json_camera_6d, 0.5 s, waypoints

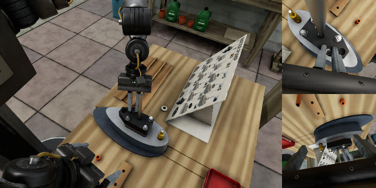R -110 176 465, 31 15 94, -80 -49 34, 110. L -27 49 634, -8 91 42, -100 -9 1, 14. Base. Camera 1468, 5 -63 -77
{"right": {"position": [-0.110, 0.176, 0.465], "rotation": [-0.514, 0.857, 0.029, -0.800, -0.492, 0.345], "gripper": 0.110}, "left": {"position": [-0.027, 0.049, 0.634], "rotation": [-0.049, 0.414, -0.909, -0.996, -0.090, 0.013], "gripper": 0.014}, "base": [0.000, 0.000, 0.000]}

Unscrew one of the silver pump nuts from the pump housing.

{"right": {"position": [-0.110, 0.175, 0.465], "rotation": [-0.514, 0.857, 0.029, -0.800, -0.492, 0.345], "gripper": 0.110}, "left": {"position": [-0.027, 0.048, 0.632], "rotation": [0.315, 0.396, -0.863, -0.944, 0.224, -0.242], "gripper": 0.000}, "base": [0.000, 0.000, 0.001]}
